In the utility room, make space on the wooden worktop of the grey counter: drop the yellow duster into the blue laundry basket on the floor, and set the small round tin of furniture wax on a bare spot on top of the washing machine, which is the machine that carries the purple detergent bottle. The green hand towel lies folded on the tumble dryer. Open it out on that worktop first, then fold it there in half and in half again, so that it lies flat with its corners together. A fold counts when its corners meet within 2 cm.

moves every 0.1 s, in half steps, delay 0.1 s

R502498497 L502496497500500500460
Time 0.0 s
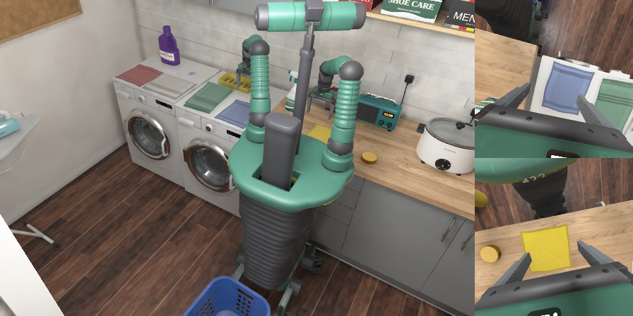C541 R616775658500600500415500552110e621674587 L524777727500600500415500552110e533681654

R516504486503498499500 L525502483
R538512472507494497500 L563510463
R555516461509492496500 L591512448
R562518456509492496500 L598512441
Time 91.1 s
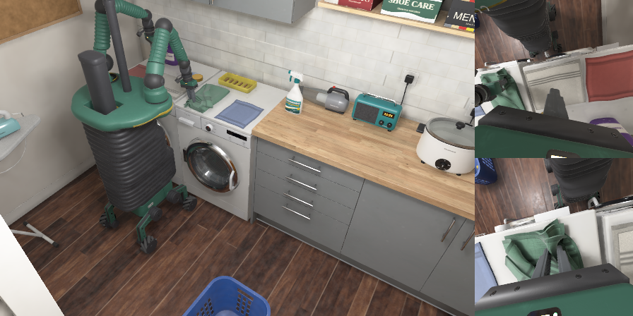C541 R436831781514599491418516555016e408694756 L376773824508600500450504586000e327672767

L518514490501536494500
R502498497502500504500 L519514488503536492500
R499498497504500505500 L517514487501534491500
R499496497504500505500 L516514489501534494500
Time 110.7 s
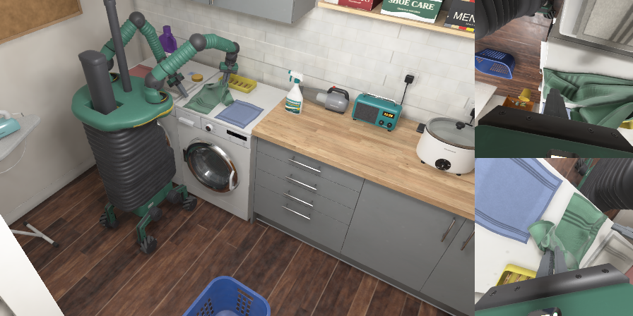C541 R489799784479597515404482479006e455701721 L428820777554577465555500583000e364696784

Le465508561
Le464512562
L497498498e462518561
Le461522558
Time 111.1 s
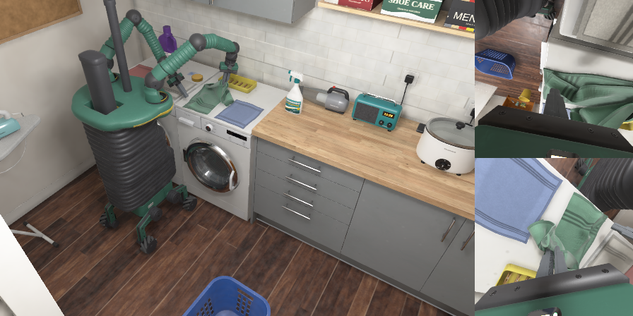C541 R489799784479597515404482479006e455701721 L428820777553577465555500584000e355698799

Le462526557
Le465528553
Le470528545
Le476526535
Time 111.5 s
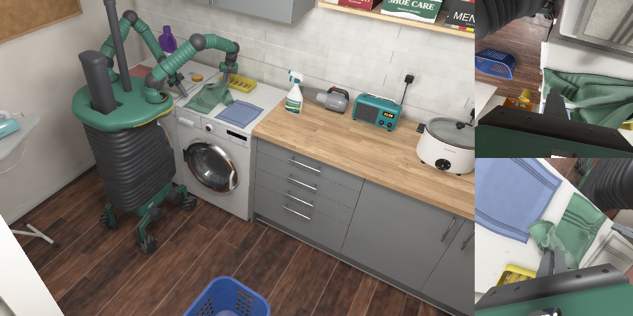C541 R489799784479597515404482479006e455701721 L428820777553577465555500584000e348702808

L493498503501502506500e511492486
L488486516503504521500e556440405
L488468523504504531500e571424363
L489458526506502536500
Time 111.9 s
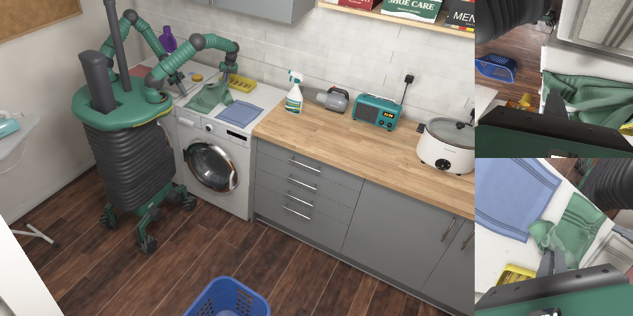C541 R489799784479597515404482479006e455701721 L426819779545582465556505582000e350699804

L488460528506502536500
L485466528506504536500
L485476524506504532500e524504473
L489488514e502508513
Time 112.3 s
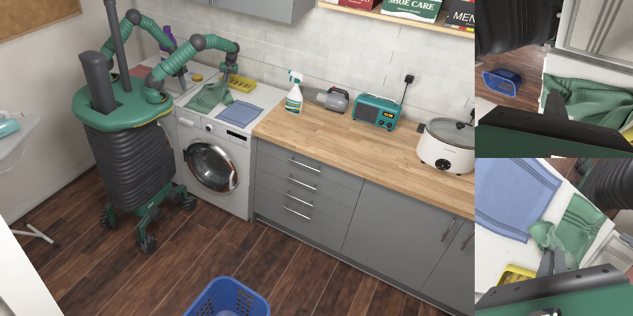C541 R489799784478597515404482479006e455701721 L424812785522592467556516582000e360692784

L492496505501500506500e485508540
Le478510547
R496496500 Le477514549
Le477516549
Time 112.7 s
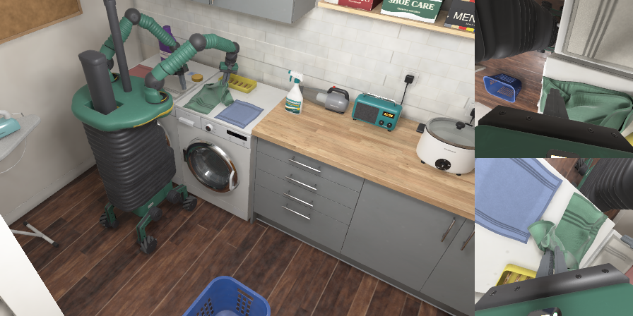C541 R489799784479597515404482479006e455701721 L423811786517593468555518582000e357693789

Le477518549
Le478522550
Le476526551
Le476532551
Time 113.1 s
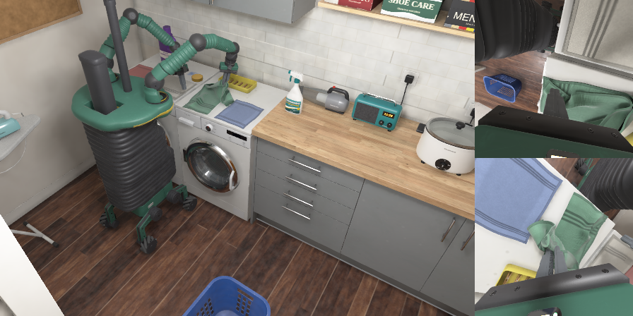C541 R489799784479597515404482479006e455701721 L423811786517593468555518582000e352696799

Le477536549
L497498498e478540550
Le478544550
L497496501501498503540e483544543
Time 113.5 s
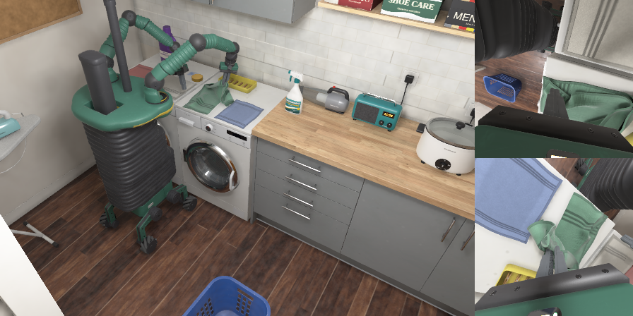C541 R489799784479597515404482479006e455701721 L423811786517593468555518582000e347703810

L497490505501494510540e501524517
L496486510504486517540e517502492
L500486507505476515540e520488479
L503490502503468511534
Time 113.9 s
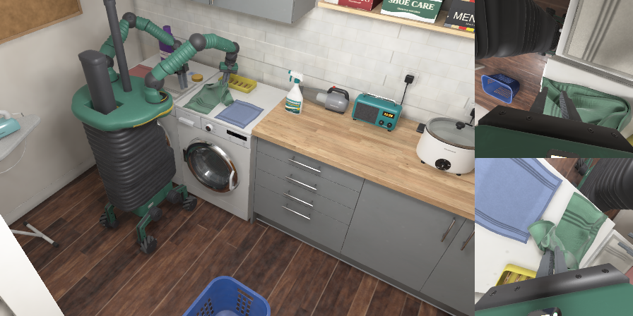C541 R489799784479597515404482479006e455701721 L423810787512595471547520586037e346708814

L506496499503464507500
L507498497505464508500
L509500494505466508500
L509500494505464508500
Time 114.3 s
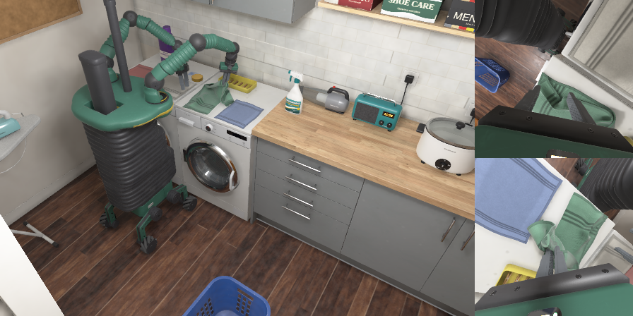C541 R489799784479597515404482479006e455701721 L425809787513596477522520595064e349703809

L509500494505464508500
L506500494505464508500
L506500494503464507500
L506500494503466507500
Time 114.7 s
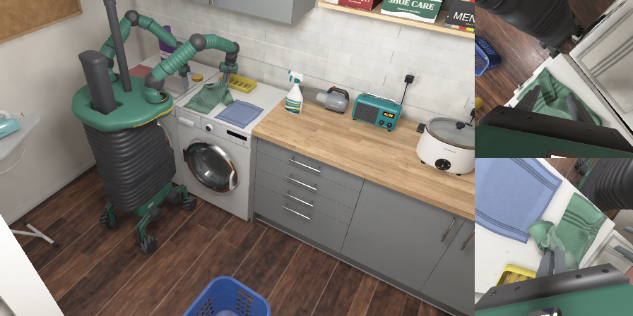C541 R489799784479597515404482479006e455701721 L427810786512598483494518598064e353700802

L506498494505466508500
L507500493505464508500
L507500493505464508500
L508500495506466506500
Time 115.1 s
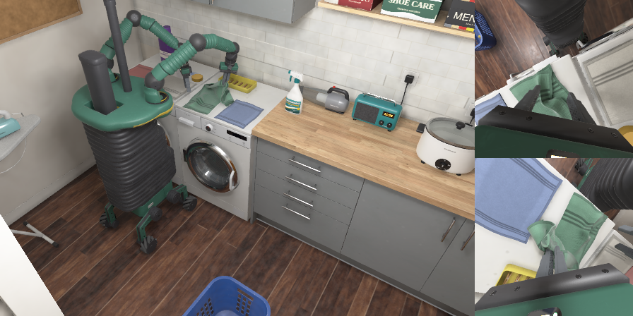C541 R489799784479597515404482479006e455701721 L429811785510599489468514594064e357698796

L506498494506466506500
L506500494503464507500
L506500494503464507500
L506500494505464508500
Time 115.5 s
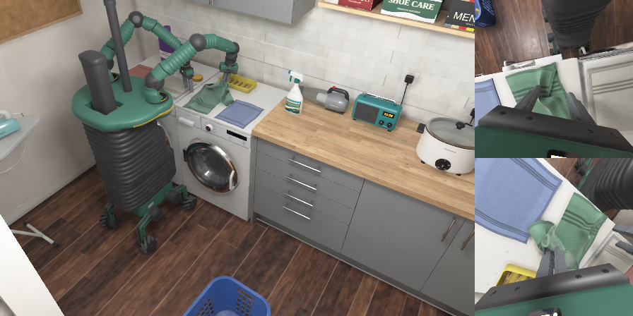C541 R489799784479597515404482479006e455701721 L431811784507600494444509582064e362698790

L505500491505464508500
L505500491505466508500
L507500493505466508500
L504498493503468507500
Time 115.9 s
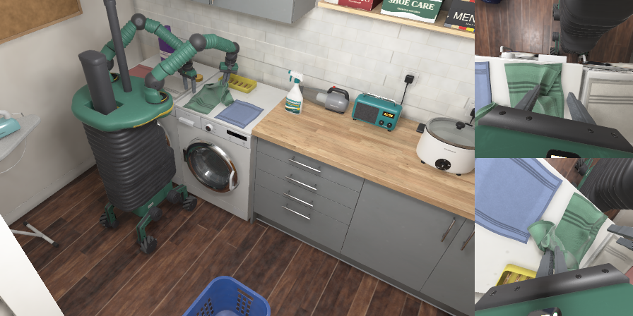C541 R489799784479597515404482479006e455701721 L433812782502600499424502565064e366699785

L500498496502480504500
L498498499
hold
hold
hold
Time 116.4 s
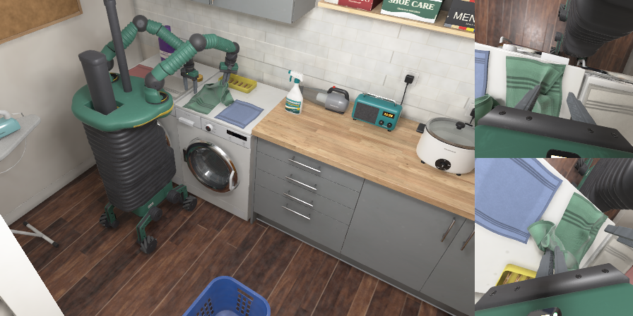C541 R489799784479597515404482479006e455701721 L434812782499600500417499555064e369700782

hold
hold
L496496500
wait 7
L498504496500500500497e504510509
L507536485502500501497e522536518
L516568477e540564520
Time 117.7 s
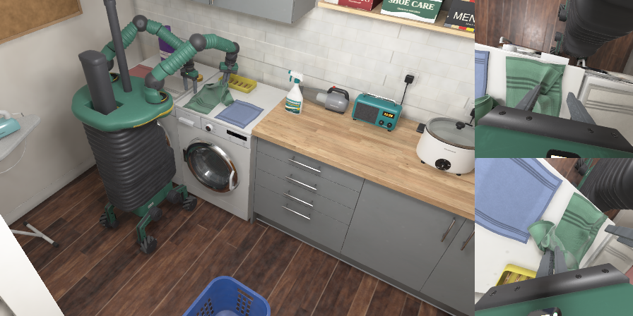C541 R489799784479597515404482479006e455701721 L434813781499600500417500555061e369700782

L519576477502500501500e541568514
L513566482e532562513
L505552489e523546509
L498540496500500500489
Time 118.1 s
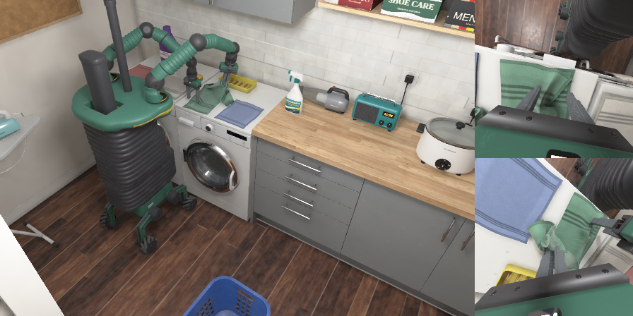C541 R489799784479597515404482479006e455701721 L438827777498600501417497555061e376713786

L500522496
L506506494501500498487e507518504
L509498494e503516507
L509498494500500500490e505516503
